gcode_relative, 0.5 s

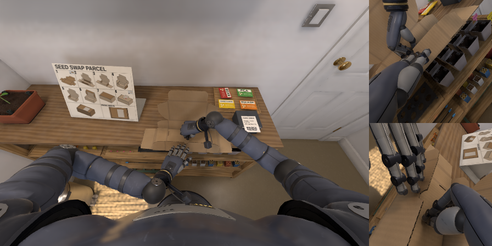R 450 -17 836, 12 0 -99, 12 99 1, 0, tips 11 46 123, 21 45 124, 4 52 125, -13 51 122, -28 53 110. L 290 30 834, 14 -6 -99, -91 38 -15, 30, tips 55 -104 74, 27 -144 97, 5 -154 101, -17 -144 97, -40 -123 85. Base. Head 0 56. Camera 118 0 1467, 56 0 -83, 0 -100 0

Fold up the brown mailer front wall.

T2 G91 G1 X8.9 Y0.4 Z8.8 A2.8 B7.2 C0.1 S30.9
T2 M100 (middle) -0.6 -2.4 -2.7
